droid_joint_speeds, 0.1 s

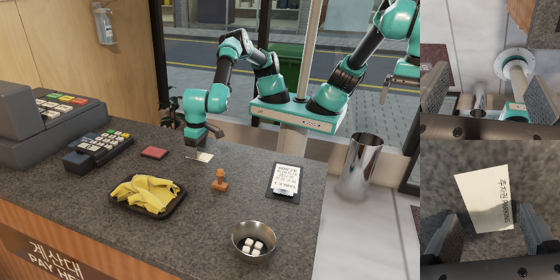R joints -12 64 56 -22 65 -76, 809 -126 887, 0 0 -100, 99 15 0, 70. L joints 4 30 70 -20 79 0, 657 447 1147, 0 0 -100, 0 -100 0, 94. Camera 1500 394 1423, -72 -48 -50, -55 83 -1

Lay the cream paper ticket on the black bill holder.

[0.01, 0.01, 0.04, -0.01, -0.05, 0.01, 0.26, 0.00, 0.00, 0.00, 0.00, 0.00, 0.00, 0.00]
